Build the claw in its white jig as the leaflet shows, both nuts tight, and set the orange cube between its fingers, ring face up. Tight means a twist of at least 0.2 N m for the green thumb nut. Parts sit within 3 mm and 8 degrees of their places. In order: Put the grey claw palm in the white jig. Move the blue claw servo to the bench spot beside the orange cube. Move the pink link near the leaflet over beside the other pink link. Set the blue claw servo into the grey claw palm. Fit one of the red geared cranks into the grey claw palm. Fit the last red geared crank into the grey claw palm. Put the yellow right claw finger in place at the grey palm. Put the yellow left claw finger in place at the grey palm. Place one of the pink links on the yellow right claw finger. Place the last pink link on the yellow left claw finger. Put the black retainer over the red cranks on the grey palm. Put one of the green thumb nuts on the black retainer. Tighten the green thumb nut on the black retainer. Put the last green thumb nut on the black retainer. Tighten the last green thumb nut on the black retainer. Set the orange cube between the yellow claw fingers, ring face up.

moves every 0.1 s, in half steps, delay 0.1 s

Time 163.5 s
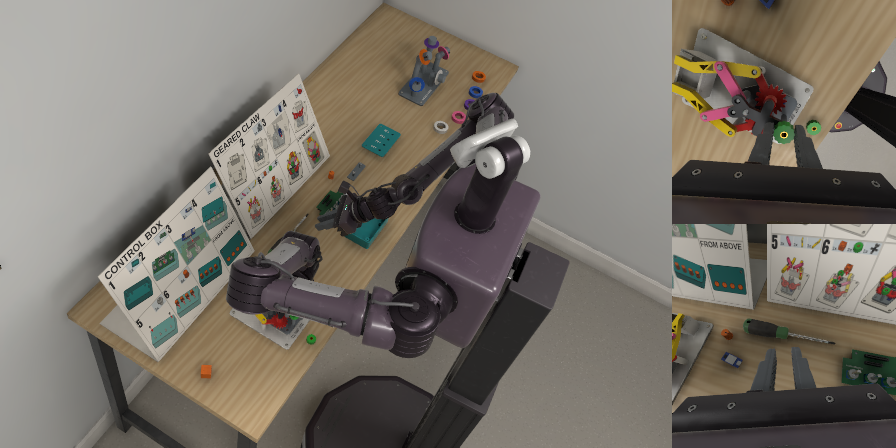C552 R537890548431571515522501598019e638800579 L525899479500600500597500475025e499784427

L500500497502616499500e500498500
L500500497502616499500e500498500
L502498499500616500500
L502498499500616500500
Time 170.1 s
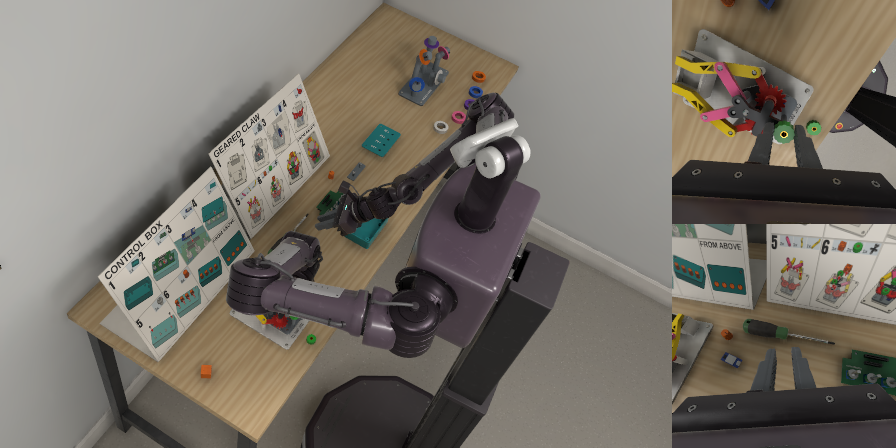C552 R537890548431571515522501598019e638800579 L525899479500600500593500464025e499783426

L502498499500616500500e500502500
L502500499500616500500e498494501
L502500499500616500500
L502498499500616500500
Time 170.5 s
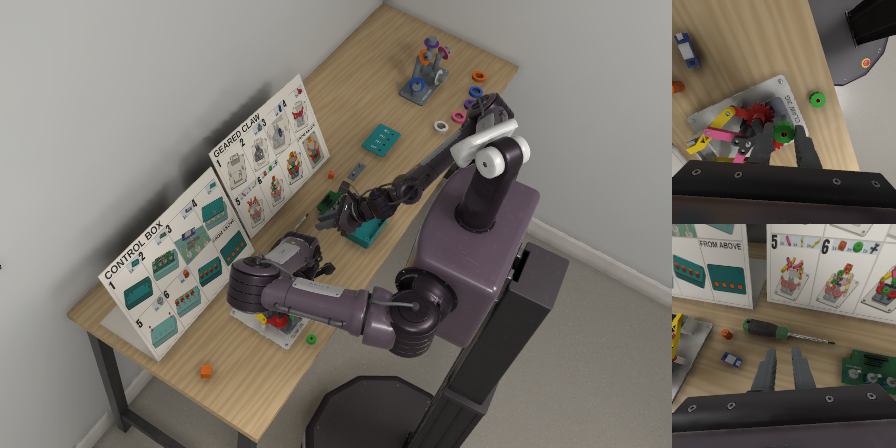C552 R537890548431571515522501598019e638800579 L525899479500600500532500405025e500782428

L502498499500608500500
L500498497500568500500e506474523
hold
hold
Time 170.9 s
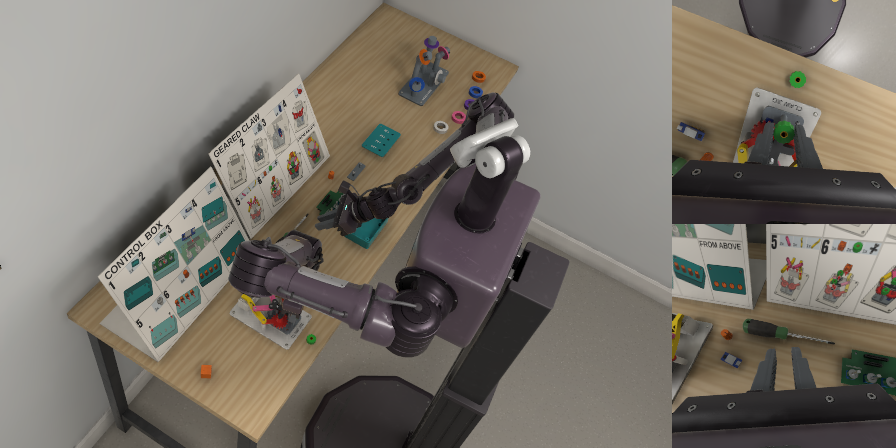C552 R537890548431571515522501598019e638800579 L525899479500600500469500405025e501776433

hold
L500498497501500502514
L502500499501492502510
L502500499500450500500
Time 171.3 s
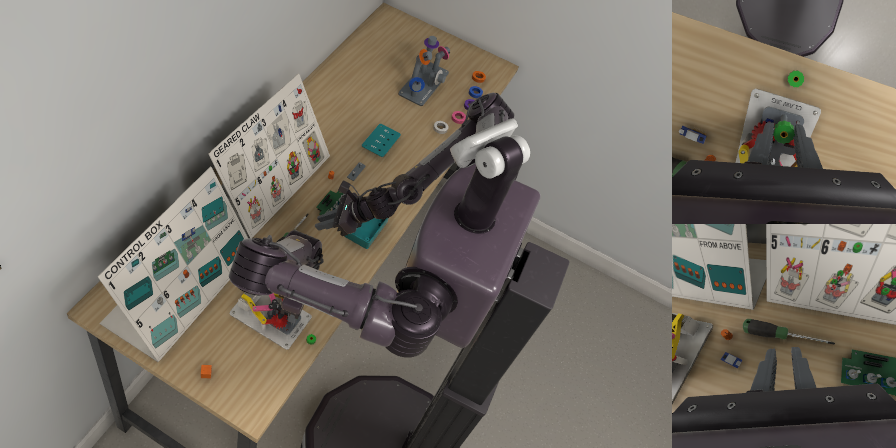C552 R537890548431571515522501598019e638800579 L525899479500600500470500405025e501777432

L502498499500406500500
L502498496500388500500
L502498496500386500500
L500498497500384500500
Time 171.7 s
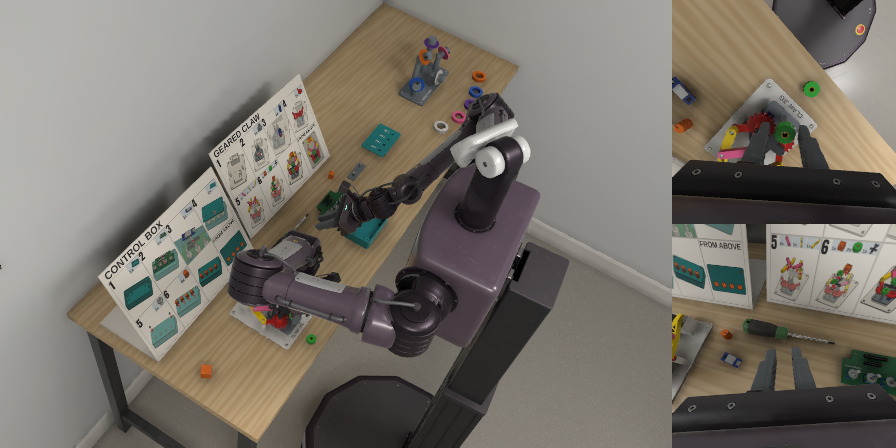C552 R537890548431571515522501598019e638800579 L525899479500600500538500407035e499784426

L500498497501384502500
L500500497501384502500
L502500499500384500500
L500498497500384500500e503528482
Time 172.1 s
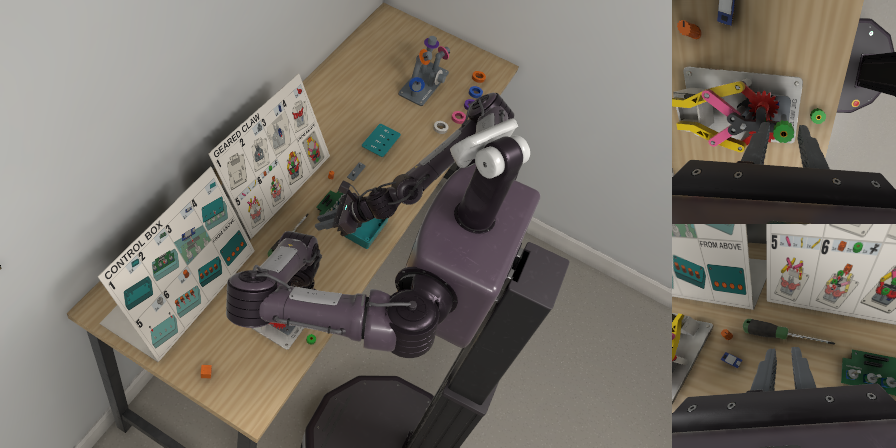C552 R537890548431571515522501598019e638800579 L525899479500600500592500460035e499790422

L500498497500384500500
L502498499500384500500
L503500497501384502500
L502500496501386502500
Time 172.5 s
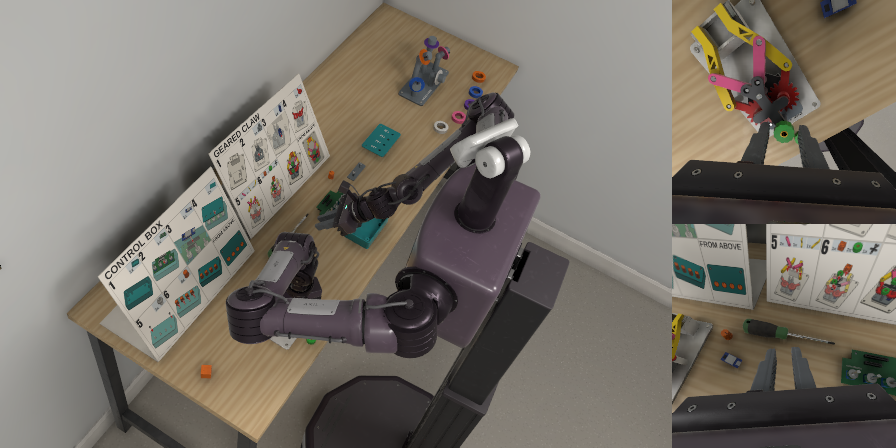C552 R537890548431571515522501598019e638800579 L525899479500600500589500546035e500797417

L500500497500384500500
L502498499500384500500e508524491
L502500499500384500500
L500500497500384500500e506516495
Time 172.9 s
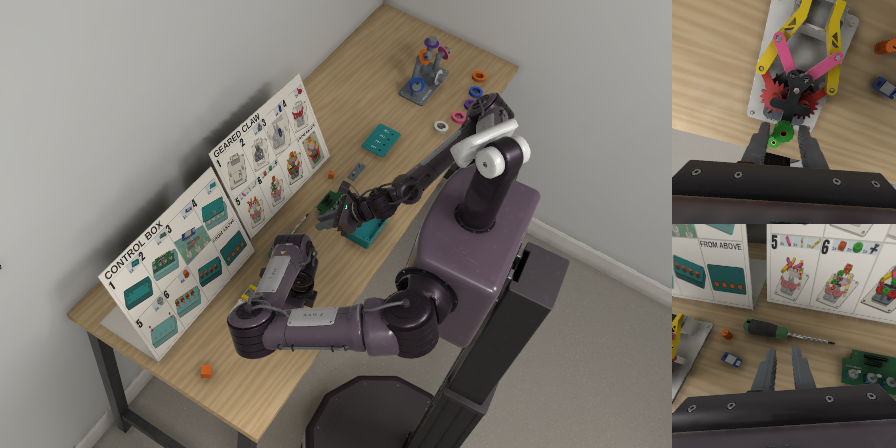C552 R537890548431571515522501598019e638800579 L525899479500600500510500600035e503805413

L500500497500384500500e502504499
L500498497500384500500e500498503
L502498499500384500500e500500503
L502498499500384500500e498496504
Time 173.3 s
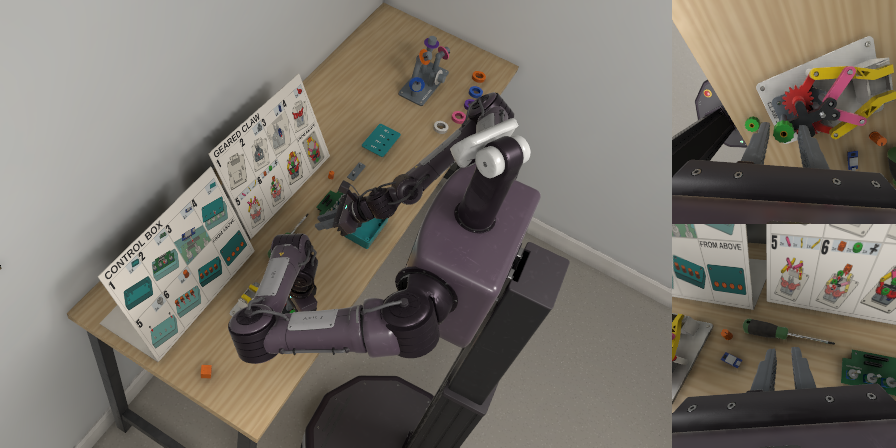C552 R537890548431571515522501598019e638800579 L525899479500600500437500578035e503805413

L503498497500384500500e500500503
L502500496500384500500e498498501
L502500496500384500500e502504499
L500498497500384500500e500498500
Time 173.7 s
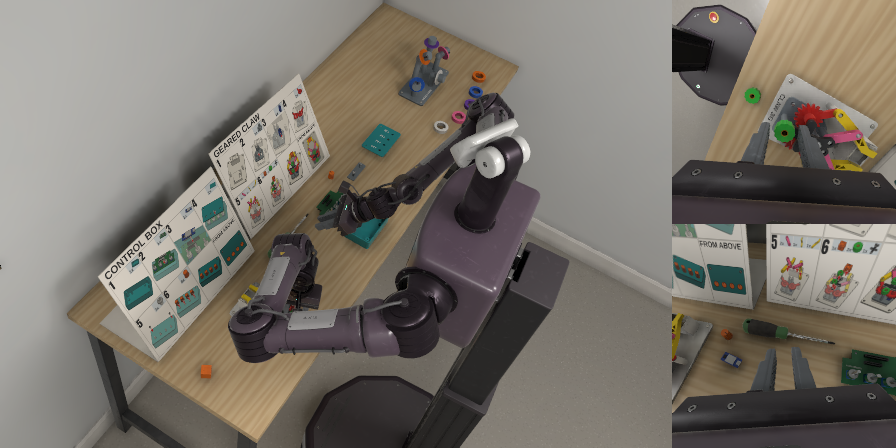C552 R537890548431571515522501598019e638800579 L525899479500600500400500500035e503805413

L500500497500392500500e498498501
L500498500500434500500
L502498499500478500500
hold
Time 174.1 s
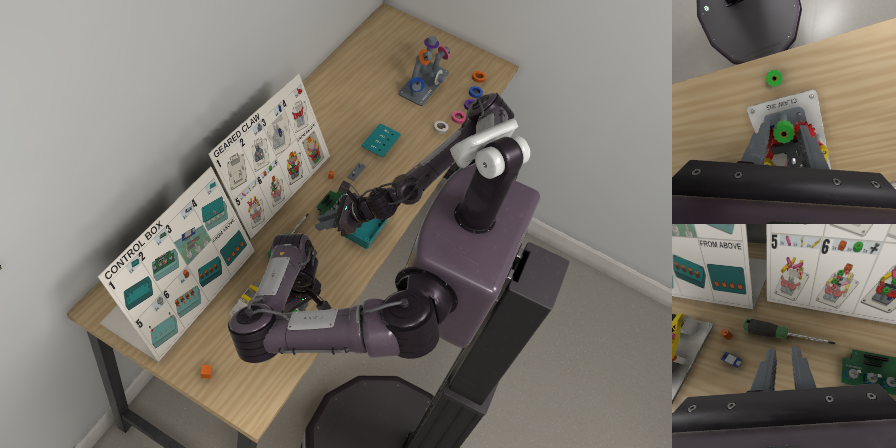C552 R537890548431571515522501598019e638800579 L525899479500600500425500434035e503805413

hold
L502500496502500499486
L500500497500508500500
L500498497501550502500
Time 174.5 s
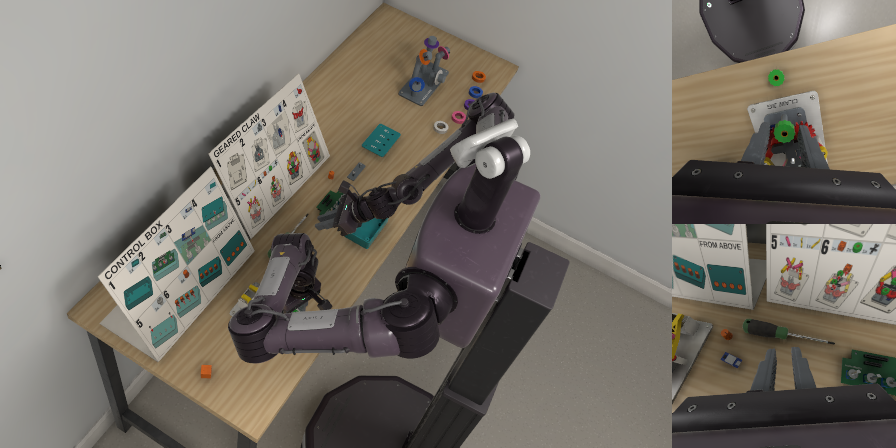C552 R537890548431571515522501598019e638800579 L525899479500600500426500433035e503806413

L502498499501594502500
L502500496500612500500e490470513
L500500497500614500500
L502498499500616500500
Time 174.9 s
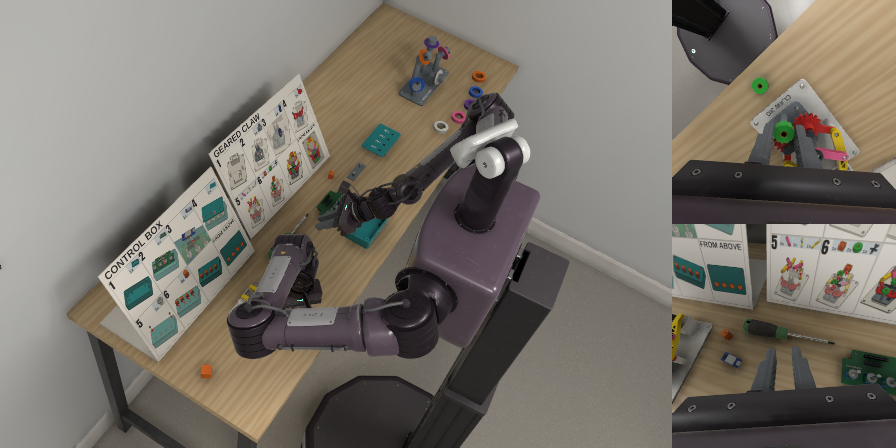C552 R537890548431571515522501598019e638800579 L525899479500600500401500485025e501802414

L502498499500616500500e493470519
L502500499500616500500
L502500499501616502500e494466521
L503500497501616502500
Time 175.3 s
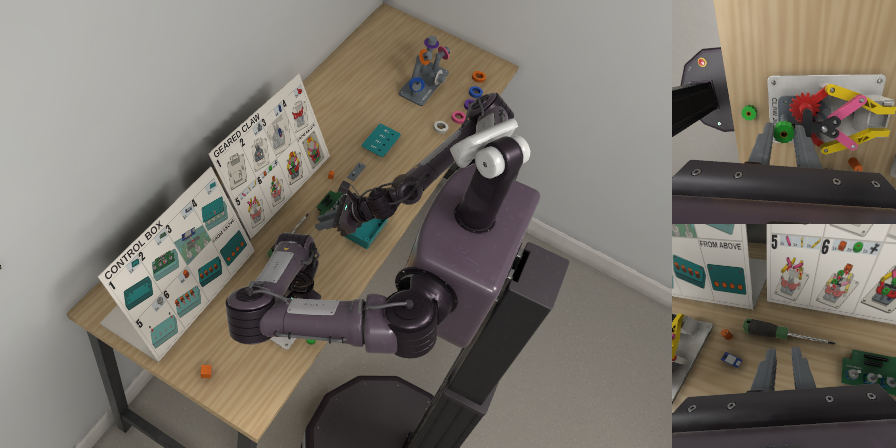C552 R537890548431571515522501598019e638800579 L525899479500600500426500567025e500795418

L502500499500616500500
L500500497500616500500e498466523
L500500497500616500500
L502500496501616502500
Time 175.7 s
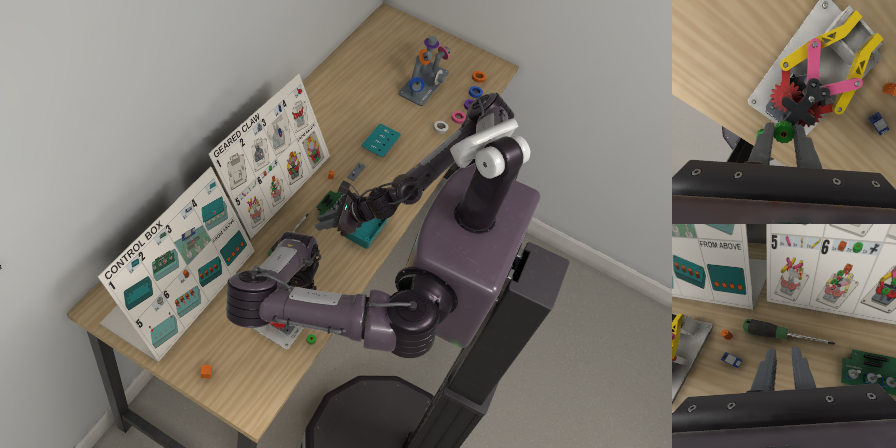C552 R537890548431571515522501598019e638800579 L525899479500600500516500599025e499786424

L503500497501616502500e500482513
L503500497500616500500e501500504
L502500499500616500500e500502500
L500500497500616500500e500502500
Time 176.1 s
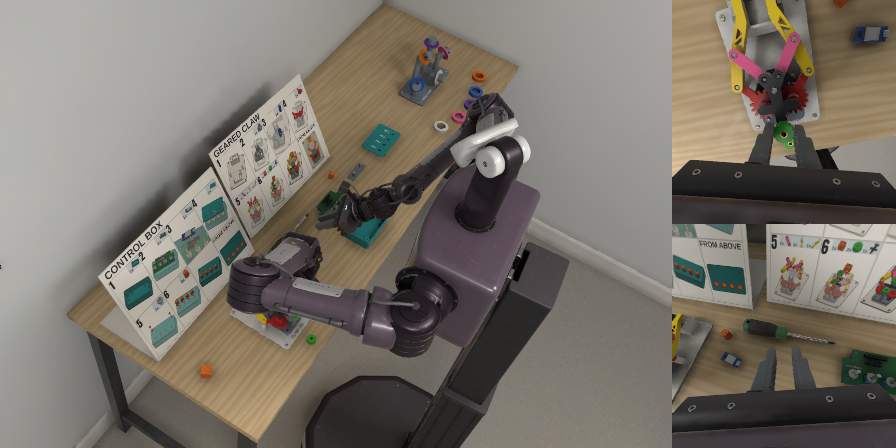C552 R537890548431571515522501598019e638800579 L525899479500600500587500550025e499784426

L500500497500616500500e499504496
L500500497500616500500e499504496
L500500497500616500500e500496503
L500500497500616500500e500496503
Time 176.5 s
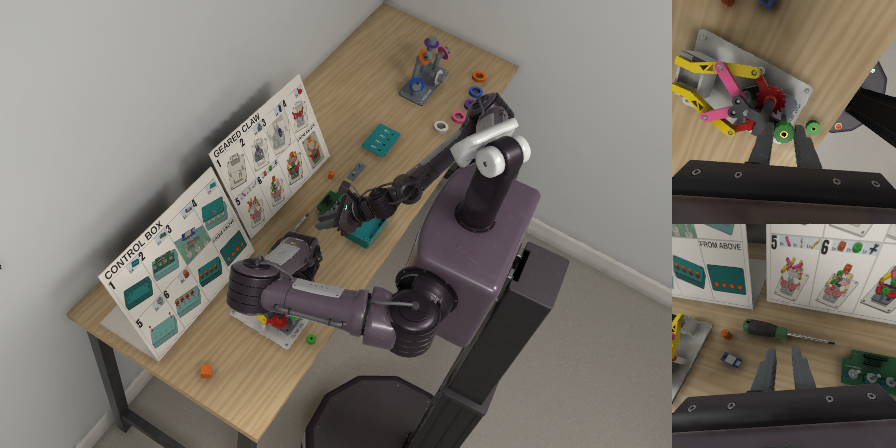C552 R537890548431571515522501598019e638800579 L525899479500600500597500475025e499784426

L500500497500616500500e499498498
L500500497501616502500e500500500
L500500497501616502500
L500500497500616500500
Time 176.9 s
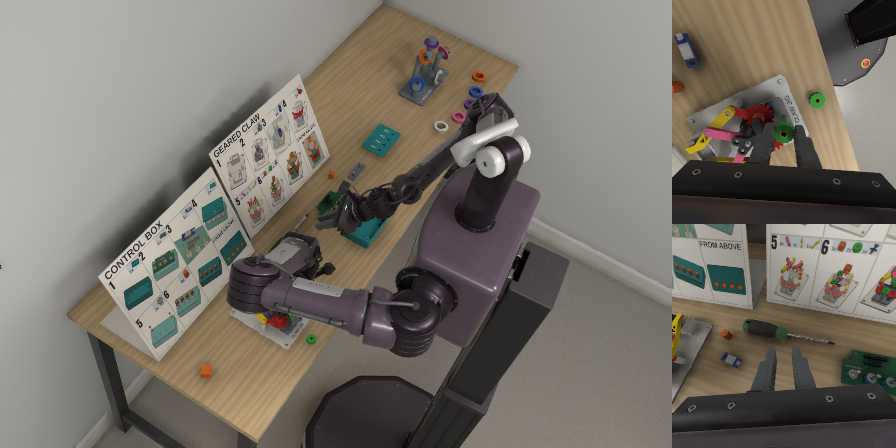C552 R537890548431571515522501598019e638800579 L525899479500600500542500409025e499783426

L502500499500608500500e507460536
L502500499500568500500
hold
hold
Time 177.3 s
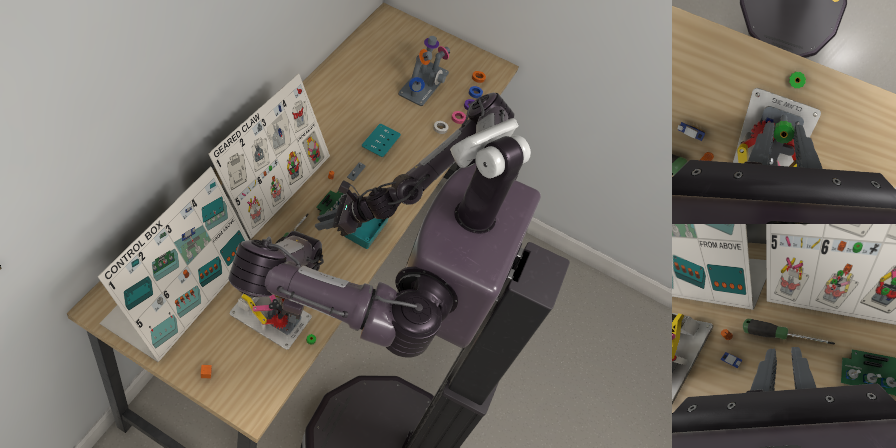C552 R537890548431571515522501598019e638800579 L525899479500600500471500404025e501776432

hold
L500500497500500500515
L500500497500492500510
L502500499500450500500
